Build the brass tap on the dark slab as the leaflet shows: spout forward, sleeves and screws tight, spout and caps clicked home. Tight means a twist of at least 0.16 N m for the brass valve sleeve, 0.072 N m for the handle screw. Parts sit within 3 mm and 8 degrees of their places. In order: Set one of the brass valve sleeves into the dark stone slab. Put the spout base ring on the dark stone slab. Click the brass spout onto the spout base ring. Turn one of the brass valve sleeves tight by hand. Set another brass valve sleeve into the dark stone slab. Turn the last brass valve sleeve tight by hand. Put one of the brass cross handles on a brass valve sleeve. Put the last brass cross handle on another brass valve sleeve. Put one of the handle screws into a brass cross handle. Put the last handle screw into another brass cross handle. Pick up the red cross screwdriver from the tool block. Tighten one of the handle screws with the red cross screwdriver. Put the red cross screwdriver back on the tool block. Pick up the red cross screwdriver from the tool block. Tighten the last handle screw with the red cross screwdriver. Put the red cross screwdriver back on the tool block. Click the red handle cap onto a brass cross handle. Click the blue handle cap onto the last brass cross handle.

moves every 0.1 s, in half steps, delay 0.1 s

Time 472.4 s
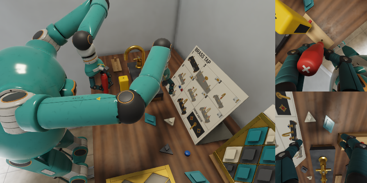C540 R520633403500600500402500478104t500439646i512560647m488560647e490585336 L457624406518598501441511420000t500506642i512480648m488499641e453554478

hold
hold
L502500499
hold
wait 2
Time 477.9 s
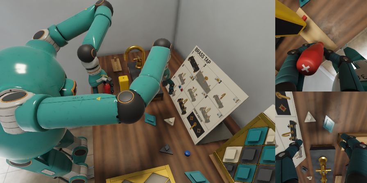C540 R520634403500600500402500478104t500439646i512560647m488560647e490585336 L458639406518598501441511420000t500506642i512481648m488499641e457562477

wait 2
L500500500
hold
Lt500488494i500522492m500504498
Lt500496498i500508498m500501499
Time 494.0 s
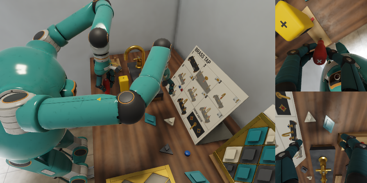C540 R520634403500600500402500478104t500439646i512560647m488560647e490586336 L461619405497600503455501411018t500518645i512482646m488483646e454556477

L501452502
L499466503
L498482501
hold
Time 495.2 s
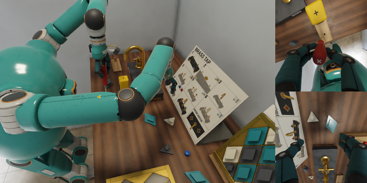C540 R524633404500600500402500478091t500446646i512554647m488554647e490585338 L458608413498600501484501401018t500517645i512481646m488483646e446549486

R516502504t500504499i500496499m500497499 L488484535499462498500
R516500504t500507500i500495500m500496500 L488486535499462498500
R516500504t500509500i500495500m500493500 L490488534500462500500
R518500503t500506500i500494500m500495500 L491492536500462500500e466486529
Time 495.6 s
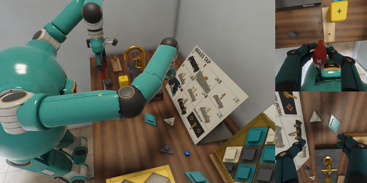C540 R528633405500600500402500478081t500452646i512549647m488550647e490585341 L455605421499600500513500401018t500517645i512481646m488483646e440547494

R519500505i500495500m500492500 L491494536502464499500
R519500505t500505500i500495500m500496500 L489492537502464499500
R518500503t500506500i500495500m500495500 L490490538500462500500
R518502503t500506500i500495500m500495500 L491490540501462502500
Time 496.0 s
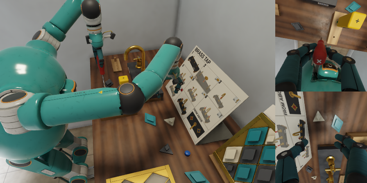C540 R532634406500600500402500478069t500458646i512543646m488543647e490585345 L453603429500600500541500409018t500517645i512481646m488483646e432545501

R519500505i500495500m500495500 L492490542501462502500
R518500503t500505500i500495500m500495500 L494490541500462500500
R518502503t500505500i500495500m500495500 L494488541502462499500
R516502504t500505500i500495500m500495500 L493490539502464499500t500474487i500523490m500520492
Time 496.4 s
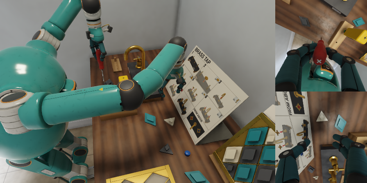C540 R536634407500600500402500478057t500463646i512538646m488538647e490585349 L452601438499600500565500424018t500517645i512481646m488483646e425545508

R514500504t500505500i500495500m500495500 L495492538500462500500e464500526
R511500503i500495500m500495500 L496494540501462502500
R508500502i500495500m500495500 L496494537501464502500
Rt500505499 L498496536500462500500
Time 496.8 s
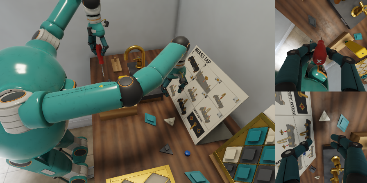C540 R538634407500600500402500478047t500468646i512532647m488532647e489585352 L451599447499600500584501446018t500517645i512481646m488483646e418546513

Rt500501500 L498494536502462499500
L500496535502462499500
L501496534500462500500
Rt500499500 L507496535500462500500
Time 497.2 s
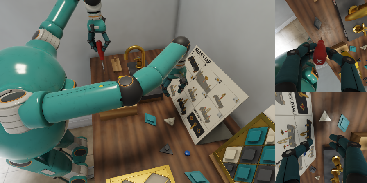C540 R539634407500600500402500478044t500469646i512530647m488530647e489585352 L450599454499600500596500473018t500517645i512481646m488483646e412548518

L509494534500462500500e477504511
L509496534501462502500
L509496534502462499500
L511496535502462499500
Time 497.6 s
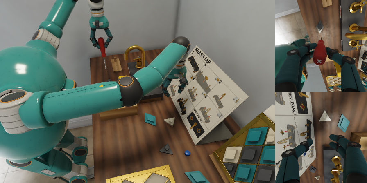C540 R539634407500600500402500478044t500469646i512530647m488530647e489585352 L452598462499600500600501501018t500517645i512481646m488483646e407550520

L512494537500462500500
L512494537500464500500
L513494539500462500500
L513496539502462499500
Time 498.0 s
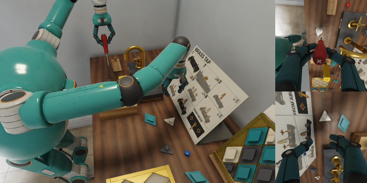C540 R539634407500600500402500478044t500469646i512530647m488530647e489585352 L455596470499600500595501530018t500517645i512481646m488483646e404552523

L514498536503462501500
L518496534500462500500e492500502
L518494531500464500500
L517496529500462500500
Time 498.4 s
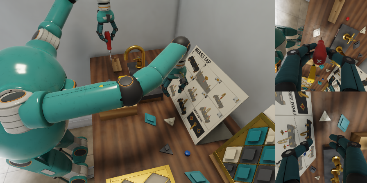C540 R539634407500600500402500478044t500469646i512530647m488530647e489585352 L459596478499600500583501556018t500517645i512481646m488483646e402552523

L519500528500462500500
L521500525502462499500
L525500522502462499500
L527498519500464500500
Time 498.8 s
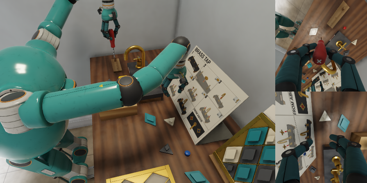C540 R539634407500600500402500478044t500469646i512530647m488530647e489585352 L463596483500600500563500578018t500517645i512481646m488483646e403553524

L527498519500462500500
L529500518502462499500e511492491
L530500515502462499500
L530498515500462500500
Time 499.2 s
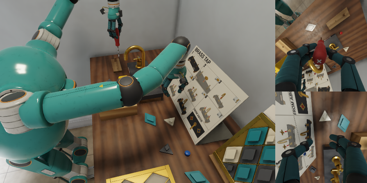C540 R539634407500600500402500478044t500469646i512530647m488530647e489585352 L470596487500600500538500592018t500517645i512481646m488483646e406552522

L531498514500462500500
L531500514500464500500
L531500514502462499500
R500500500 L532502516502462499500
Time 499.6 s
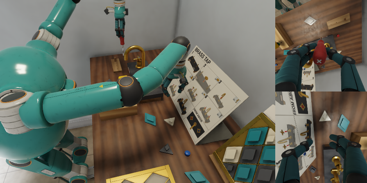C540 R539634407500600500402500478044t500469646i512530647m488530647e489585352 L477595490499600500510500599018t500517645i512481646m488483646e410551520

L534502515500462500500
L534500515500462500500
L532500511500462500500e520490486
L531500509501462497500
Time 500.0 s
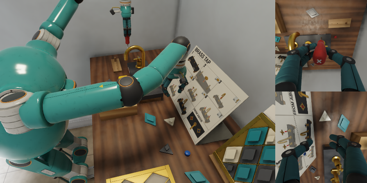C540 R539634407500600500402500478044t500469646i512530647m488530647e489585352 L484596494499600500481500598018t500517645i512481646m488483646e415550517

L529498511501462497500
L529500513500464500500
L530500512500464500500
L529502511500462500500
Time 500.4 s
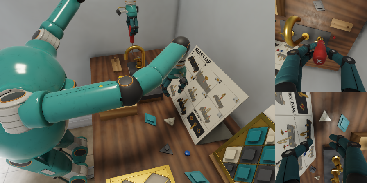C540 R539634408500600500402500478044t500469646i512530647m488530647e489585352 L491596496499600500454500589018t500517645i512481646m488483646e420549514

L527504507500462500500
L526508505502466499500
L525512504502470499500
L522512501500476500500
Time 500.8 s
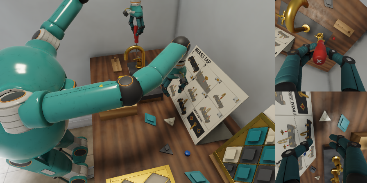C540 R539634407500600500402500478044t500469646i512530647m488530647e489585352 L497597497500600500433500574018t500517645i512481646m488483646e424549512

L517508502500480500500
hold
hold
hold
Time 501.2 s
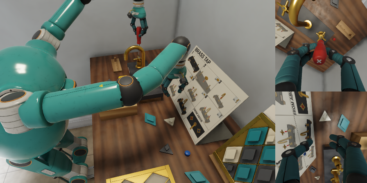C540 R539634407500600500402500478044t500469646i512530647m488530647e489585352 L499599498499600500426500568018t500517645i512481646m488483646e426550510

L500500500
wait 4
L499502498
Li500524489
L500502500
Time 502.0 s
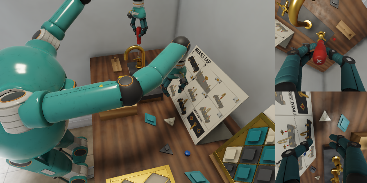C540 R539634407500600500402500478044t500469646i512530647m488530647e489585352 L499599497499600500427500568018t500517645i512481646m488483646e426550511

hold
L500502500
L501502497
hold
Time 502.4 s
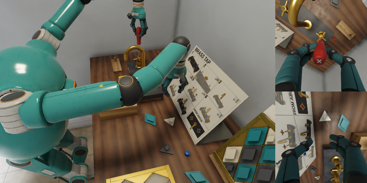C540 R539634407500600500402500478044t500469646i512530647m488530647e489585352 L499599497500600500426500568018t500517645i512482646m488483646e426550511

hold
hold
L500500500
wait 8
L501502502
hold
L500502500
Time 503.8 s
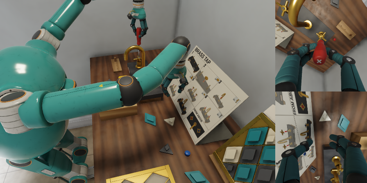C540 R539634407500600500402500478044t500469646i512530647m488530647e489585352 L499600497500600500427500568018t500517645i512482646m488483646e426550511

L499502498
L499504498
L500506500
L500506500
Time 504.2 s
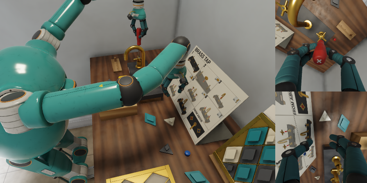C540 R539634407500600500402500478044t500469646i512530647m488530647e489585352 L499600497500600500426500568018t500517645i512482646m488483646e426550511

L500508500e498496497
hold
hold
hold
